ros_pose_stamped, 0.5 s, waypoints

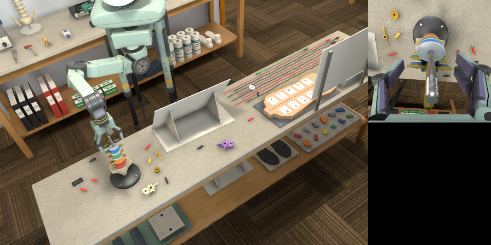R 771 -80 993, 0 1 -100, 58 -82 -1, 92. Base. Camera 1717 347 2039, -70 -7 -71, 2 99 -11
pose: {position: {x: 0.7709, y: -0.0802, z: 0.9930}, orientation: {x: -0.953, y: -0.302, z: -0.002, w: 0.005}}
gripper: {position: 0.0917}
base: {forward: 0.0000, left: 0.0000, turn_left: 0.000}

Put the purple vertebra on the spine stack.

pose: {position: {x: 0.8203, y: -0.0438, z: 1.0181}, orientation: {x: -0.952, y: -0.308, z: -0.002, w: 0.006}}
gripper: {position: 0.0947}
base: {forward: -0.0001, left: 0.0002, turn_left: 0.000}
